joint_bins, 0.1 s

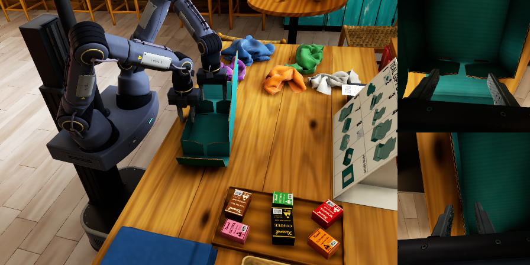R joints -19 35 19 104 -32 59 -43, 393 -13 80, 0 0 -100, 99 16 0, 34. L joints 0 29 20 102 -33 61 -43, 444 137 84, 0 -1 -100, -98 -17 0, 79. Torso joints 430. Base. Camera 842 -903 808, -33 71 -63, 93 35 -9

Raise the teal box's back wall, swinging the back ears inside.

129 121 128 123 132 138 129 87 128 128 128 128 128 128 128 185 128 128 128 128
